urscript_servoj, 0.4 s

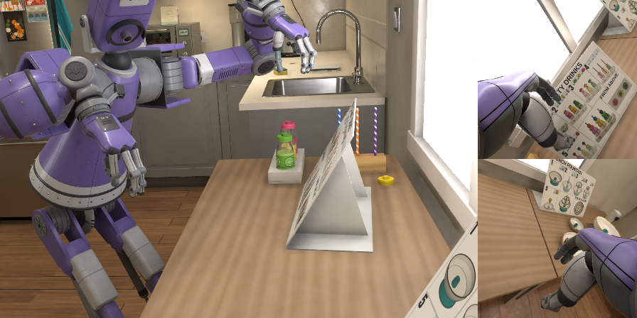R joints 73 80 -24 142 -113 95 -114, 405 -289 227, -1 0 -100, 97 -24 -1, 67, tips 15 6 125, 24 88 126, 7 88 125, -10 40 66. L joints 120 67 -45 119 84 -106 44, 444 276 372, 0 1 -100, -100 3 0, 61, tips 15 -10 124, 24 -85 126, 6 -86 125, -10 -40 65. Torso joints 392. Base. Camera 1164 -934 548, -58 77 -28, 81 59 -6
servoj([1.2805, 1.3934, -0.4148, 2.4697, -1.9688, 1.6591, -1.9971]) # right
rq_move(78) # right
set_thumb([0.015, 0.006, 0.125]) # right
set_index([0.024, 0.088, 0.126]) # right
set_middle([0.007, 0.088, 0.125]) # right
set_ring([-0.010, 0.040, 0.066]) # right
servoj([2.0936, 1.1660, -0.7831, 2.0756, 1.4623, -1.8426, 0.7664]) # left
rq_move(94) # left
set_thumb([0.015, -0.010, 0.124]) # left
set_index([0.024, -0.085, 0.126]) # left
set_middle([0.006, -0.086, 0.125]) # left
set_ring([-0.010, -0.040, 0.065]) # left
set_torso([0.392])
set_base([0.000, 0.000, 0.0000])

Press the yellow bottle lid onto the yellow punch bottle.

servoj([1.2811, 1.3922, -0.4160, 2.4701, -1.9701, 1.6613, -1.9969]) # right
rq_move(77) # right
servoj([1.9941, 1.3167, -0.7490, 1.9756, 1.4800, -1.7203, 0.5217]) # left
rq_move(86) # left
set_thumb([0.015, -0.008, 0.124]) # left
set_index([0.024, -0.086, 0.126]) # left
set_ring([-0.010, -0.040, 0.066]) # left
set_base([0.000, 0.000, 0.0001])
